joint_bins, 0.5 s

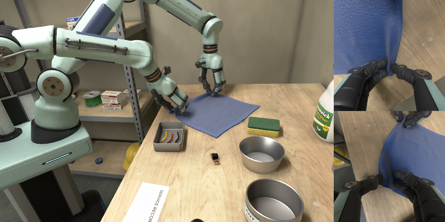R joints -71 81 7 48 -16 53 37, 241 592 907, -5 46 -89, 92 36 14, 27, tips 0 -27 176, 15 22 178, -15 23 178. L joints 65 22 -14 84 -16 63 -87, 200 815 904, 1 1 -100, -99 -14 -1, 7, tips 0 15 176, 15 -15 177, -15 -14 178. Torso joints 467. Camera 908 180 1318, -77 43 -47, 53 84 -10

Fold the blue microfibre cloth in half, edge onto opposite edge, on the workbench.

125 124 123 137 127 113 135 20 128 133 127 128 122 127 128 122 128 127 129 129 126 128 128 129 0 128 130 128 128 132 129 128 133 128 128
